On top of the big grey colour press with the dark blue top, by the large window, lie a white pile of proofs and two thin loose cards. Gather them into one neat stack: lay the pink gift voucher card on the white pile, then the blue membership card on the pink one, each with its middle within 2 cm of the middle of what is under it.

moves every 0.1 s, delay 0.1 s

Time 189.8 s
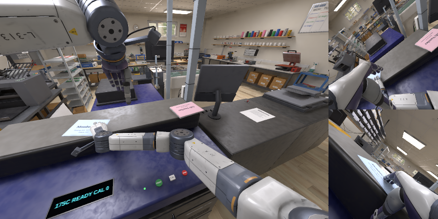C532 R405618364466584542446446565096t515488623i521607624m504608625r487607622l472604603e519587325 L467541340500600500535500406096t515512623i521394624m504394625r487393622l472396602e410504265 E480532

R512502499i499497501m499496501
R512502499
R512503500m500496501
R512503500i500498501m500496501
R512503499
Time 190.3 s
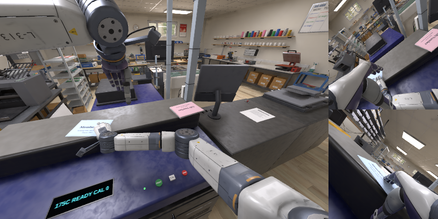C532 R411618363466584542446446565096t515488623i521606624m504607625r487607622l472604603e524589327 L467541340500600500535500406096t515512623i521394624m504394625r487393622l472396602e410504265 E480532

R512503499m500495501
R512503499
R513503500
R513502500i499497501e512498504
R513502500m499494501
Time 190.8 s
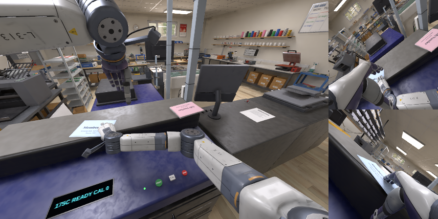C532 R417618363466584542446446564096t515488623i521606624m504607625r487607622l472604603e530589328 L467541340500600500535500406096t515512623i521394624m504394625r487393622l472396602e410504265 E480532

R511502499i499496501
R511502499i500497501
R511501499
R512501500
R512502499
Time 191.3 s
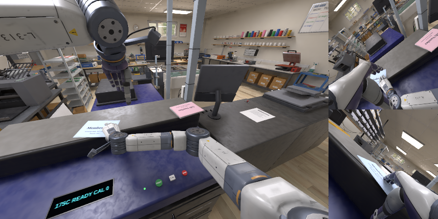C532 R422617362467584542446446565096t515488623i521605624m504605625r487607622l472604603e535589329 L467541340500600500535500406096t515512623i521394624m504394625r487393622l472396602e410504265 E480532

R512503499
R512502498m500497501
R513502498
R513502498
R512502499i500499500e511499502
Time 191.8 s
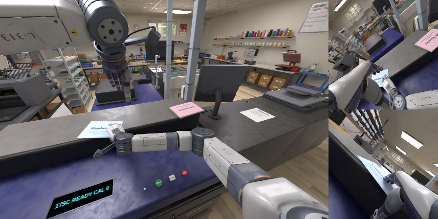C532 R428617361467584542446446565096t515488623i521605624m504606626r487607622l472604603e541590330 L467541340500600500535500406096t515512623i521394624m504394625r487393622l472396602e410504265 E480532

R511503499m500497500e510496503
R512503499e511498502
R511503499i500499500
R510503499
R509502499
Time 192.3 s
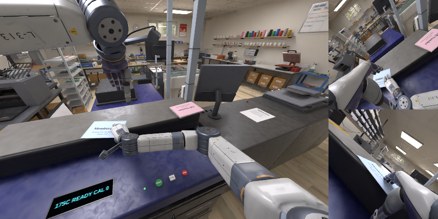C532 R434617360466584542446446565096t515488623i521606624m504607625r487607622l472604603e547590331 L467541340500600500535500406096t515512623i521394624m504394625r487393622l472396602e410504265 E480532

R508502500
R505502500i500496501m499496501
R503502500i500494502
Ri500493502
Ri500492503
